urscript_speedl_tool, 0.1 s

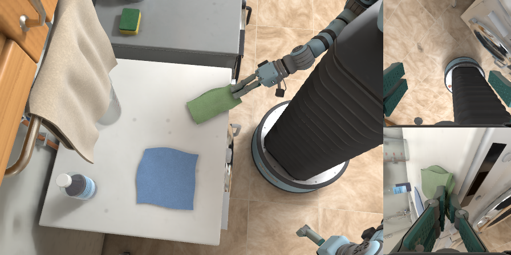R 143 943 452, -82 50 -27, 47 87 16, 5. L 285 756 -51, 0 100 0, -63 0 78, 120. Camera 963, -1 95 33, 100 1 0

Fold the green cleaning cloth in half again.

speedl(in_tool([0.010, -0.161, -0.007, -1.24, 0.04, 0.08]), a=5) # right
rq_move(252) # right
speedl(in_tool([0.000, 0.000, 0.000, 0.00, 0.00, 0.00]), a=5) # left
rq_move(0) # left
